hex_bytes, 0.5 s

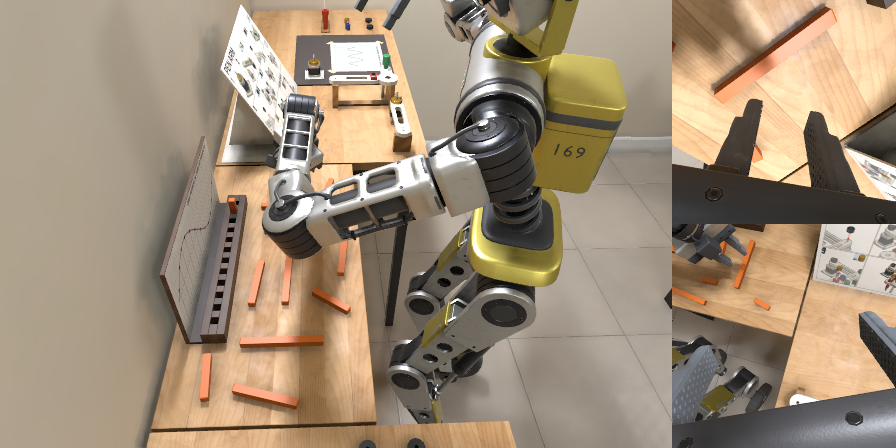R 85 392 1082, -51 82 -27, -47 -1 88, 110. L -91 677 868, -12 96 25, -66 -27 70, 34. Base. Camera 769, 0 69 72, 100 0 0

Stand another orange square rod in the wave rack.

80080080080080080000064A7AE8557F95024C5B11800800800
